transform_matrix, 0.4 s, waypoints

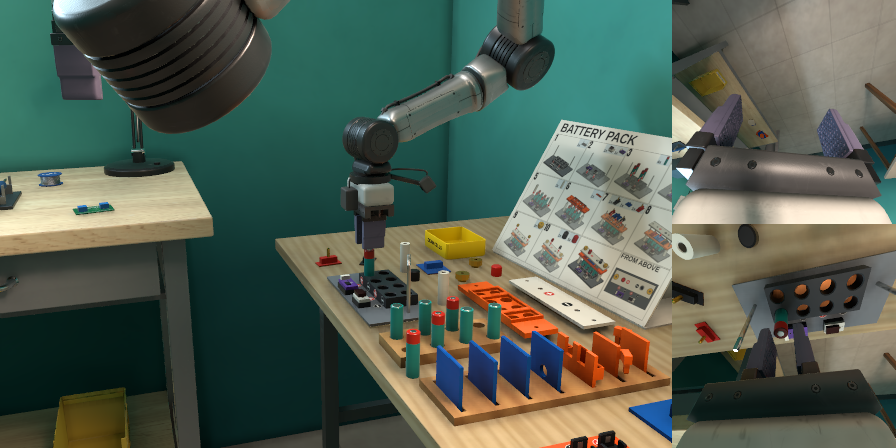R 266 -298 95, 1 0 -100, -51 86 0, 24. L 442 193 394, 0 0 -100, 0 100 0, 94. Base. Camera 56 836 439, 22 -94 -26, -97 -23 -1
right matrix: -0.863 -0.506 0.005 0.266 -0.506 0.863 -0.001 -0.298 -0.004 -0.003 -1.000 0.095; gripper: 0.024
left matrix: -1.000 0.000 0.000 0.442 0.000 1.000 0.000 0.193 0.000 0.000 -1.000 0.394; gripper: 0.094
base: 0.000 0.000 0.000

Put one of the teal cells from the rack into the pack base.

right matrix: -0.862 -0.506 0.004 0.209 -0.506 0.862 0.003 -0.234 -0.004 0.001 -1.000 0.135; gripper: 0.033
